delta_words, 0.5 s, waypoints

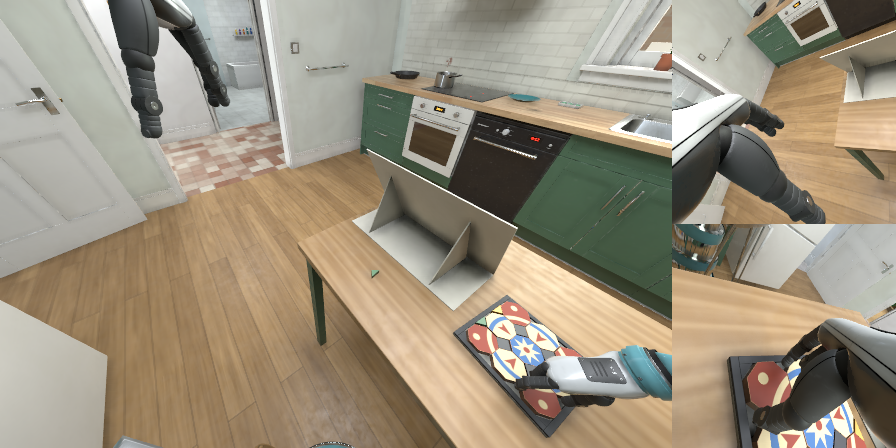R 384 507 101, 1 100 0, -96 1 28, 41, tips 16 9 124, 15 84 125, 6 45 63. L -169 73 284, 0 100 0, -19 0 -98, 96, tips 15 12 123, 21 -106 124, 4 -106 125. Base. Camera 542, 0 67 75, 100 0 0

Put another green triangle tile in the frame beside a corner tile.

R left 1 up 29 open 3t499498500i500503500m500498510 B500500500
